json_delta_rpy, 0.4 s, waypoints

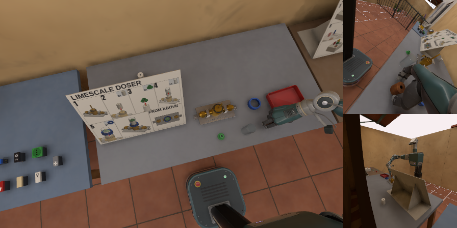R 384 -242 33, 0 0 -100, -1 100 0, 41, tips 15 18 124, 24 75 125, 7 75 125, -10 40 61, -22 40 55. Base. Camera 324 248 832, 27 -5 -96, -24 -97 -1

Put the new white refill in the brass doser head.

{"arm": {"position": {"x": -1.4, "y": 0.2, "z": 34.7}, "grip": 0.47, "thumb": {"thumb_x": 0.0, "thumb_y": -1.5, "thumb_z": 0.0}, "index": {"index_x": 0.0, "index_y": 2.3, "index_z": 0.0}, "middle": {"middle_x": 0.0, "middle_y": 1.9, "middle_z": 0.0}, "ring": {"ring_x": 0.0, "ring_y": 0.2, "ring_z": 5.0}, "little": {"little_x": 1.2, "little_y": -1.7, "little_z": 3.7}}, "base": {"forward": 0.1, "left": -0.1, "turn_left": 0.0}}
